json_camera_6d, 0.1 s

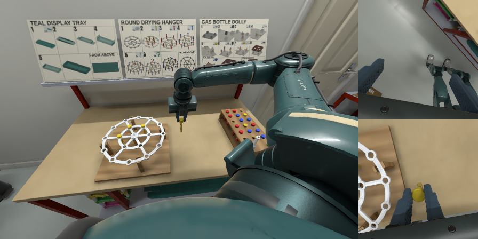R 10 -4 557, -2 59 81, 99 -8 8, 20. L -545 203 145, 0 75 67, 79 -40 46, 110. Base. Head -37 42. Camera 1410, 0 -75 -67
{"right": {"position": [0.010, -0.004, 0.557], "rotation": [-0.114, -0.804, 0.583, 0.993, -0.081, 0.083], "gripper": 0.020}, "left": {"position": [-0.545, 0.203, 0.145], "rotation": [-0.609, -0.528, 0.592, 0.793, -0.404, 0.455], "gripper": 0.110}, "base": [0.000, 0.000, 0.000], "head": [-0.653, 0.728]}

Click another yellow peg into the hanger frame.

{"right": {"position": [-0.044, -0.006, 0.556], "rotation": [-0.114, -0.804, 0.584, 0.993, -0.078, 0.087], "gripper": 0.000}, "left": {"position": [-0.545, 0.203, 0.145], "rotation": [-0.609, -0.528, 0.592, 0.793, -0.405, 0.454], "gripper": 0.110}, "base": [0.000, 0.000, 0.000], "head": [-0.652, 0.728]}
